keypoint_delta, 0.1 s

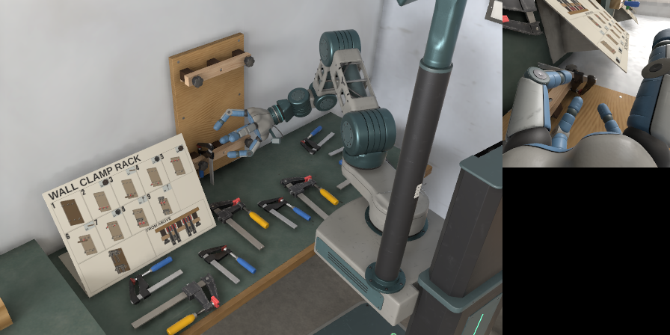R -77 927 1340, -89 32 -32, -44 -77 45, 73, tips 0 -47 158, 125 0 137, 0 45 157, -23 0 158. Base. Camera 1119, 0 61 79, 100 0 0

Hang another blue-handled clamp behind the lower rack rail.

R510493504502503498498496502t500500500i501500500m500500500r500500500 B500500500
